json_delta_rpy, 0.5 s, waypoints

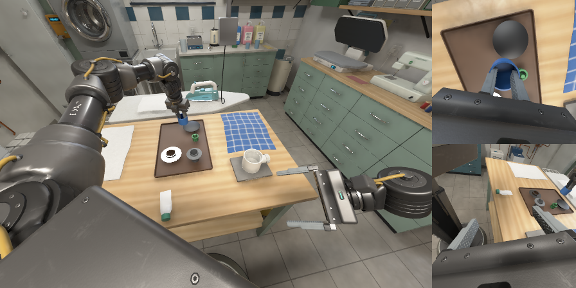R 345 -56 261, -26 85 -45, 78 46 42, 110. L 637 503 145, 21 5 -98, 20 -98 0, 28. Base. Camera 122 36 622, 62 31 -72, 45 -90 0

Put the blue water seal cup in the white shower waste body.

{"right": {"position": {"x": 0.0, "y": 0.0, "z": 0.1}}, "left": {"position": {"x": -15.5, "y": -123.3, "z": 12.5}, "rotation": {"roll": -0.7, "pitch": 0.4, "yaw": -15.3}, "grip": 0.28}}
